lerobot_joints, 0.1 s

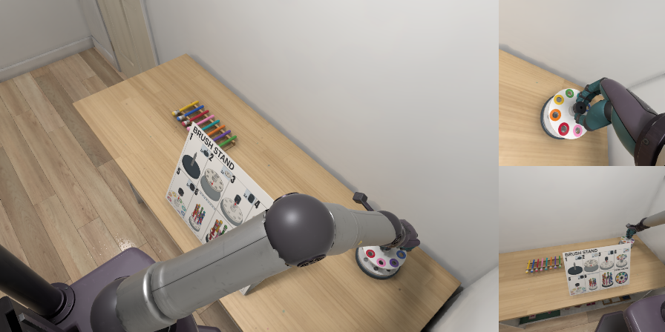R joints 28 55 14 80 -25 11 12, 681 -181 947, -1 1 -100, 98 -21 -1, 18, tips 13 31 124, 23 65 125, 6 64 124, -10 41 57, -22 41 52. Torso joints 781. Base. Camera 114 -273 1836, 39 48 -79, 78 -63 0
{"j1.pos": 27.8, "j2.pos": 55.4, "j3.pos": 14.0, "j4.pos": 79.5, "j5.pos": -24.9, "j6.pos": 10.8, "j7.pos": 12.0, "grip.pos": 19, "thumb_x.pos": 12.8, "thumb_y.pos": 31.0, "thumb_z.pos": 123.8, "index_x.pos": 23.3, "index_y.pos": 65.1, "index_z.pos": 125.1, "middle_x.pos": 5.7, "middle_y.pos": 63.5, "middle_z.pos": 124.4, "ring_x.pos": -9.8, "ring_y.pos": 41.0, "ring_z.pos": 57.2, "little_x.pos": -21.6, "little_y.pos": 41.1, "little_z.pos": 51.9, "t1.pos": 780.5, "forward.pos": 0.0, "left.pos": 0.0, "turn_left.pos": 0.0}

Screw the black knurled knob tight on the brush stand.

{"j1.pos": 3.2, "j2.pos": 55.8, "j3.pos": -15.2, "j4.pos": 78.8, "j5.pos": -22.2, "j6.pos": 15.6, "j7.pos": 51.8, "grip.pos": 4, "thumb_x.pos": 17.2, "thumb_y.pos": 47.0, "thumb_z.pos": 119.0, "index_x.pos": 22.0, "index_y.pos": 56.9, "index_z.pos": 123.1, "middle_x.pos": 5.5, "middle_y.pos": 58.0, "middle_z.pos": 122.8, "ring_x.pos": -10.6, "ring_y.pos": 41.7, "ring_z.pos": 56.0, "little_x.pos": -21.4, "little_y.pos": 41.7, "little_z.pos": 50.7, "t1.pos": 780.1, "forward.pos": -0.1, "left.pos": 0.0, "turn_left.pos": 0.0}
